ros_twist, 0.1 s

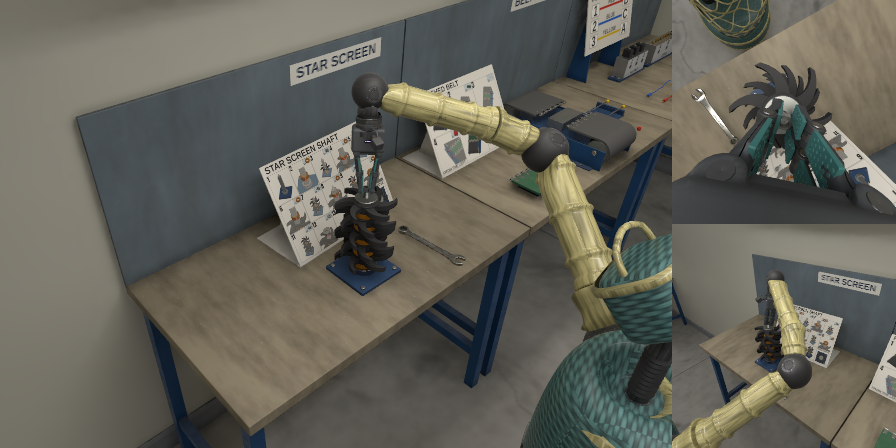R 734 -289 286, -9 19 -98, 89 45 0, 14. Base. Camera 212 806 1062, 39 -70 -60, -87 -49 0

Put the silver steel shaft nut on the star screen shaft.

twist: {linear: {x: -0.009, y: 0.011, z: -0.009}, angular: {x: -0.27, y: -0.15, z: 0.00}}
gripper: {position: 0.000}
cmd_vel: {linear: {x: 0.000, y: 0.000}, angular: {z: 0.00}}
